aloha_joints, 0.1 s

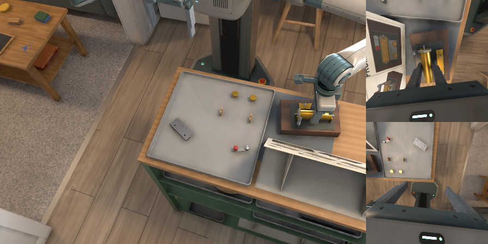R joints 111 11 -63 100 -62 115 -79, 442 11 1185, 0 0 -100, 0 -100 0, 128. L joints 86 85 -75 117 94 -100 -39, 442 517 929, 0 0 -100, -95 -32 0, 32. Torso joints 613. Camera 1069 470 1955, -37 -31 -87, -43 89 -14
[1.494, 1.478, -1.308, 2.034, 1.646, -1.742, -0.681, 0.25, 1.930, 0.188, -1.098, 1.748, -1.085, 2.001, -1.387, 1.00, 0.613]

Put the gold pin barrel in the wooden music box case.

[1.483, 1.480, -1.314, 2.036, 1.638, -1.727, -0.682, 0.20, 1.930, 0.188, -1.098, 1.748, -1.085, 2.001, -1.387, 1.00, 0.613]
